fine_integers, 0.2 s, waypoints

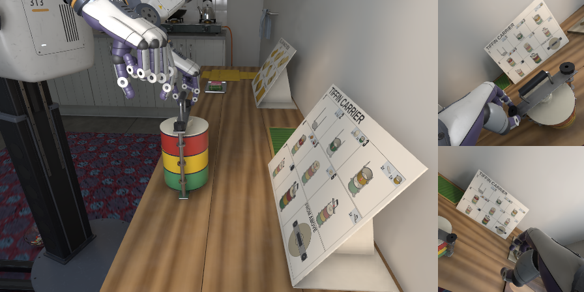R 579 -221 333, 0 0 -100, 96 30 0, 25, tips 15 19 124, 15 75 125, 6 44 74, -10 40 66, -21 39 60. L 479 71 212, 0 0 -100, -95 -33 0, 9, tips 18 -31 124, 15 -64 125, 6 -45 63, -10 -43 56, -22 -42 51. Base. Camera 867 -586 473, -35 81 -47, 91 41 1
57942,-22084,33265,18631,25274,-25,2522,1459,1879,12423,1533,7451,12488,614,4352,7410,-989,4016,6592,-2141,3903,5963,47867,7079,21213,-25560,18234,34,881,1774,-3081,12445,1487,-6445,12550,649,-4478,6252,-1005,-4325,5587,-2211,-4224,5066,0,0,0

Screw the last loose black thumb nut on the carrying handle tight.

57951,-22125,33248,18634,25276,-22,2504,1444,1891,12422,1609,7498,12494,654,4370,7407,-992,4036,6544,-2073,3881,5972,47881,6982,21218,-25241,18682,27,0,1235,-5289,11645,1901,-4123,11659,643,-4483,6299,-1065,-4259,5578,-2176,-4225,5056,-1,0,0
